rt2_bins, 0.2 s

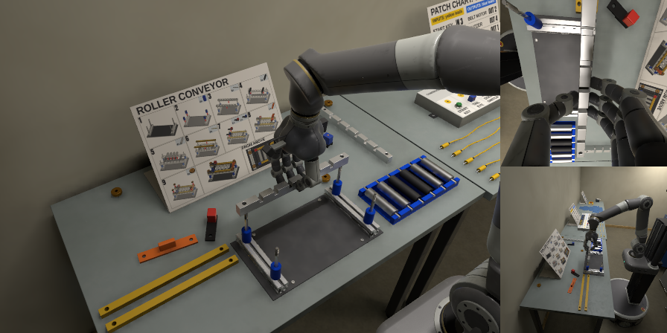R 512 83 972, 5 1 -100, 100 3 5, 11, tips 0 -18 175, 30 16 178, 0 16 178, -30 16 177. Base. Camera -20 523 1635, 64 -38 -67, -52 -85 -1

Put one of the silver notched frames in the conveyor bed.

0 131 123 125 128 128 128 255 128 128 128 128 128 128 128 128 128 128 128 128 128 128 128
